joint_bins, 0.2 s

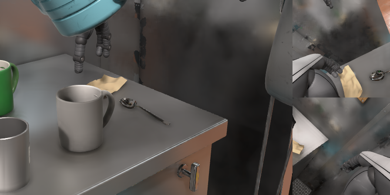R joints 20 -5 -27 130 -14 -115 18, 398 -97 216, 0 0 -100, 100 0 0, 96, tips 15 -12 123, 21 106 124, 4 106 125. L joints 47 44 -54 87 84 -59 -42, 485 200 103, 1 -2 -100, -39 92 -2, 87, tips 15 4 124, 21 -97 125, 4 -98 125. Torso joints 465. Camera -209 740 400, 65 -65 -40, -70 -71 2

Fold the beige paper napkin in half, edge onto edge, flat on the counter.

128 128 129 128 129 128 128 255 128 128 128 128 128 128 128 128 128 131 113 123 118 121 129 129 230 128 128 128 128 128 128 128 128 128 128
